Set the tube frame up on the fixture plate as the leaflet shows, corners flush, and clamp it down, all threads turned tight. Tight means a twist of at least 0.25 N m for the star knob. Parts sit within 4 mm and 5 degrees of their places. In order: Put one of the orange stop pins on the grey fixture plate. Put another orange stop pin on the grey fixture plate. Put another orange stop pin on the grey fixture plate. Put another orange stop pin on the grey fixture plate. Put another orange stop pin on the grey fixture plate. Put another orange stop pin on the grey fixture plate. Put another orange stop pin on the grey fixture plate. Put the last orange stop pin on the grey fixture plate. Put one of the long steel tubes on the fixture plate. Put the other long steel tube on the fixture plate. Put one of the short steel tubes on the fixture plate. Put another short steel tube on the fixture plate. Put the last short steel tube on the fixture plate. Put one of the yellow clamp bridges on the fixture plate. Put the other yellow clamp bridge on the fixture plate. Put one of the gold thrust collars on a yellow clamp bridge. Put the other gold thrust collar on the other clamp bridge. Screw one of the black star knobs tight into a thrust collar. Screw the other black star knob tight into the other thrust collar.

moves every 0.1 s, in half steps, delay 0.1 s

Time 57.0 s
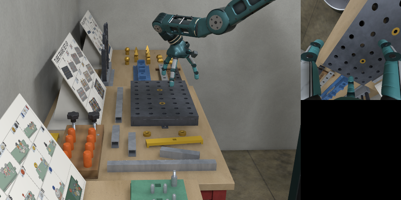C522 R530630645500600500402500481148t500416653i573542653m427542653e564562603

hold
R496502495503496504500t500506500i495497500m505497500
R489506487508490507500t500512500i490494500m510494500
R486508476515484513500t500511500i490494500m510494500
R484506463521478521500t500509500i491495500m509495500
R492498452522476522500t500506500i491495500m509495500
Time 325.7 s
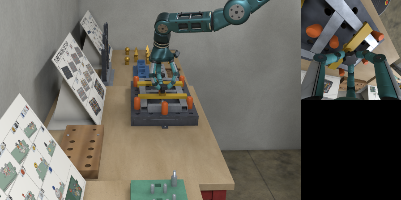C522 R513627611504595471513470405034t500474651i521512651m478513651e576552595

R504498500500620500500
R503498499500620500500
R503498499500620500500
R503498499498620499500
R501498498498620499500
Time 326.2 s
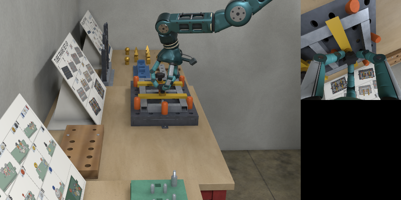C522 R514627610476596483423470443034t500474651i521512651m478513651e577553594

R501498498498620499500
R501498498498620499500
R498498499499620502500
R498500499499622502500
R498498499499622502500
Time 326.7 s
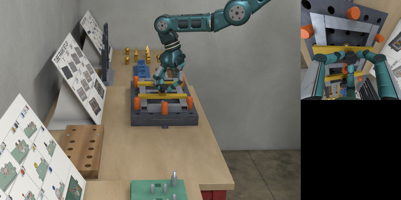C522 R513627610474596513413471539034t500474652i521512651m478513651e576552594

R497498501499622502500
R497500501499622502500
R497500501499622502500
R498498503499622502500
R498500503499622502500
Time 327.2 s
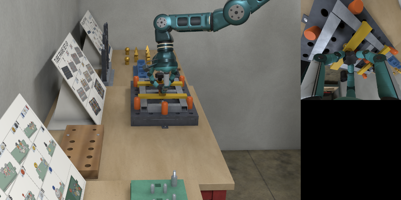C522 R513627610499595530494470595034t500474652i521512651m478512651e575551594

R498500503501622503500
R500500504501620503500
R500500504501620503500
R500500504502622501500
R500500504502614501500
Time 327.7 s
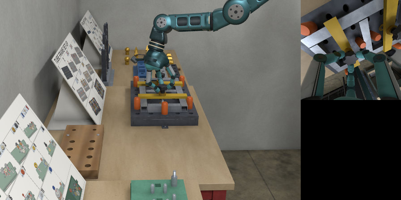C522 R513627610525596515581470551034t500474652i521512651m478512651e575551595

R501500503501572503500
R501500503501528503500
hold
hold
R500498500501496498500t500508497i491494496m510494495
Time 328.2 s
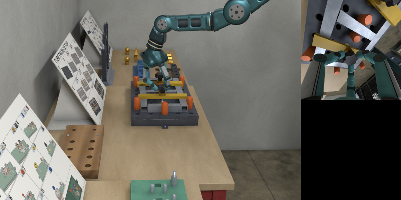C522 R513628610529596500596471502034t500474652i521512651m478513651e575551595

R500498500500490500500t500503499i497498499m503498499
R500500500500482500500t500499500i501500500m499500500
R501500498500470500500
R504500497500436500500t500498500i502501500m499501500
R503500495500400500500t500498500i502501500m498501500
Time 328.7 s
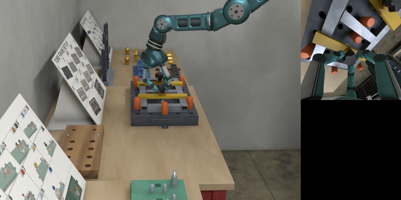C522 R513627610529596504595471514037t500472652i522513651m477513652e575551595

R503500495500382500500t500498500i502501500
R504500497500378500500t500499500
R505500498500380500500
R503498499500380500500t500500499
R503498499500378500500i501501500m499501500
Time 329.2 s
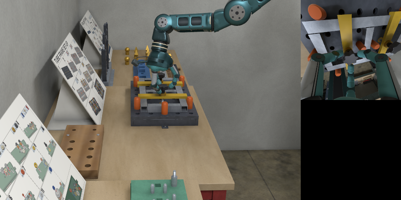C522 R514628610513596527540470587043t500469652i524514651m475515652e576552595

R502498501500378500500t500499500i502501500m498501500
R503500502500380500500t500500501
R503500502500378500500i501501500
R503500502501378498500
R503500504501380498500t500499500i501501501
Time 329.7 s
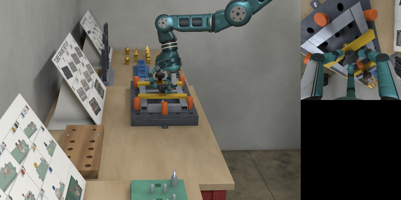C522 R514627610481595523442470576045t500469652i526515651m473516652e577553595

R500500504500380500500t500499500m499500500
R500500504500378500500
R499500502501378498500
R499500502501378498500
R497498501500378500500
